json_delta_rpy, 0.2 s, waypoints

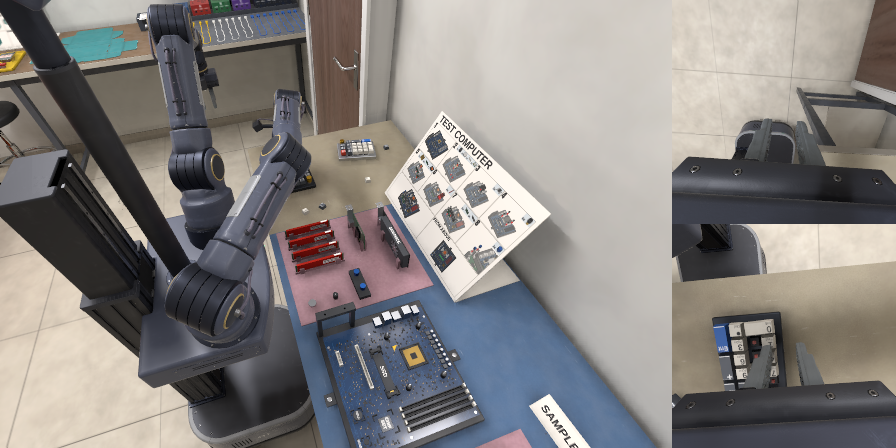R 299 349 48, -19 0 -98, -1 100 0, 29. L 100 680 133, 0 0 -100, 100 -1 0, 29. Base. Camera 206 -588 770, 18 64 -74, 95 -30 -2

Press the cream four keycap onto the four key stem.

{"right": {"position": {"x": 0.0, "y": -0.5, "z": -3.0}, "rotation": {"roll": 0.1, "pitch": -0.1, "yaw": 0.0}}, "left": {"position": {"x": 0.2, "y": -0.3, "z": 0.2}}}
